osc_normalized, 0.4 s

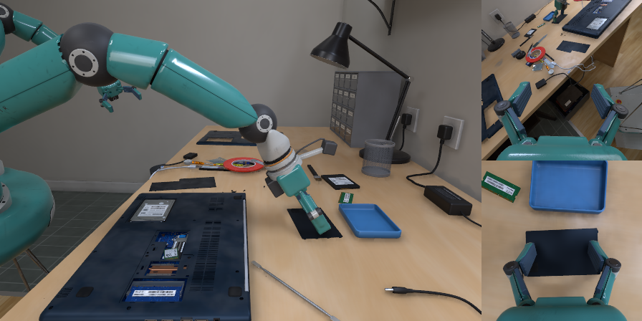R 610 -614 12, 43 -31 -84, -59 -81 0, 85. L 497 90 197, 18 -87 -46, -95 -2 -32, 96. Camera 140 -926 300, 62 73 -29, 76 -65 0

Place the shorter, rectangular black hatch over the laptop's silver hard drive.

[-0.016, -0.002, -0.030, 0.013, 0.010, -0.053, -0.77, 0.000, 0.000, 0.000, 0.000, 0.000, 0.000, -1.00]
